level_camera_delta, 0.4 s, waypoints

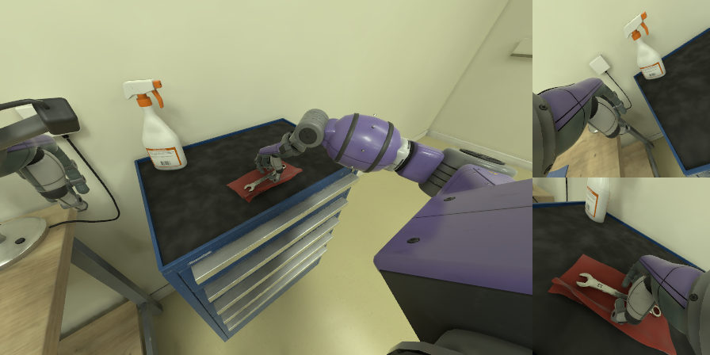R 1 370 436, -13 98 -12, -66 0 75, 14, tips 17 26 107, 17 67 108, 6 43 72, -10 41 64. L -287 195 187, -9 99 11, 63 14 -77, 19, tips 15 -30 124, 21 -63 125, 4 -63 125, -13 -64 122. Camera 372, 0 65 76, 100 0 0

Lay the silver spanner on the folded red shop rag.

R504460500500501500501t500499500i500500500m500500502r500500501 L499500500500500500501t500499499m500500499r500500500
